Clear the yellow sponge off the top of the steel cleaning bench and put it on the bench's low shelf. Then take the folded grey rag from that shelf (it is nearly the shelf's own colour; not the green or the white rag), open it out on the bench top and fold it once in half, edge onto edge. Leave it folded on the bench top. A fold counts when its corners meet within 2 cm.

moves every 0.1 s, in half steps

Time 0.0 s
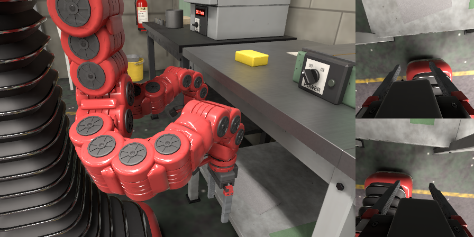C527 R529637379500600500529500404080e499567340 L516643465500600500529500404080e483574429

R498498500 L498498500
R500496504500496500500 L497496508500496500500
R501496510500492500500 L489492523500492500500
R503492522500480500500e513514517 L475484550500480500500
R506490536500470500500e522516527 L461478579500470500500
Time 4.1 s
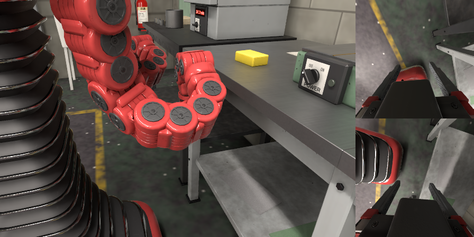C527 R513620442505600505591494542080e520560392 L449626538500600500600500503080e478564500

R500498498
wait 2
L498496498
R498492498 L498492498
R498484498e502482498 L498482498e502482498
R500472498e502470498 L500472500e502470498
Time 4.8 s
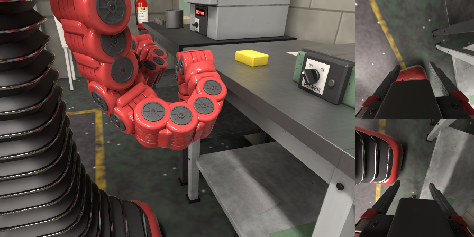C527 R513619442505600505591494542080e520560392 L449625538500600500600500503080e478564500

R500460500e500458498 L500458500e502456498
R500448500e500450498 L500448498e502450498
R500438500e502444500 L498438498e502444500
R500432498e504438500 L498434498e504440500
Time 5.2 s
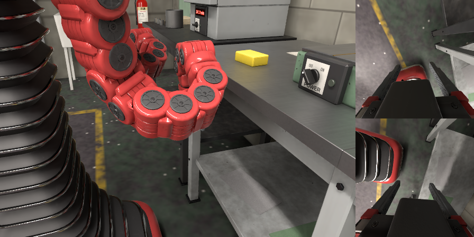C527 R513612442505600505591494542080e520552392 L449618538500600500600500503080e478556500

R498436498e504440500 L498436498e502442500
R498440498e502444500 L500440498e502444500
R498446498e500448498 L500446500e500448498
R498446498e500448498 L500444500e500448498
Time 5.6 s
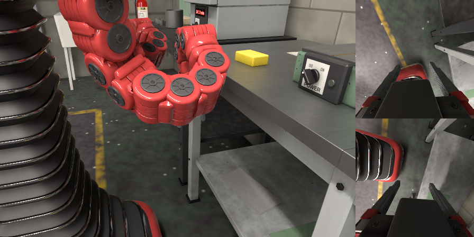C527 R513603442505600505591494542080e521543392 L449609538500600500600500503080e479547501

R498446498e500450498 L500446500e500448498
R498446498e500450498 L500446498e500448498
R500444500e500446500 L500444498e502446498
R500444500e500446500 L498444498e500446498
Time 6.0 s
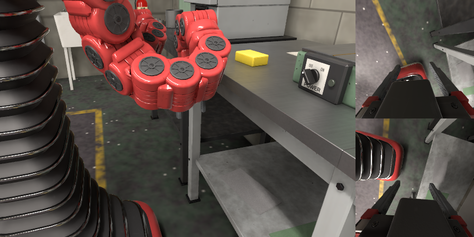C527 R513594442505600505591494542080e521534392 L449600538500600500600500503080e479539501

R500442500e502444500 L498440498e502444498
R498446498e500448498 L498446498e500448498
R498448498e500450498 L498446498e500450498
R498448498e500452498 L500448498e500450498
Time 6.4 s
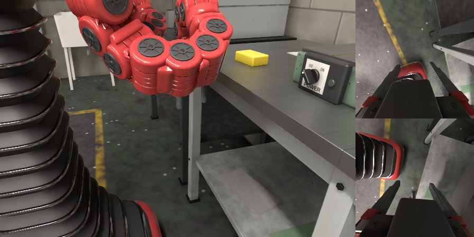C527 R513585442505600505591494542080e521526392 L449592538500600500600500503080e479530501

R500448498e500450498 L500448500e500450498
R500444498e500448498 L500444500e500448498
R500442498e500446498 L498442500e500446498
R498442498e500444500 L498440498e500444498
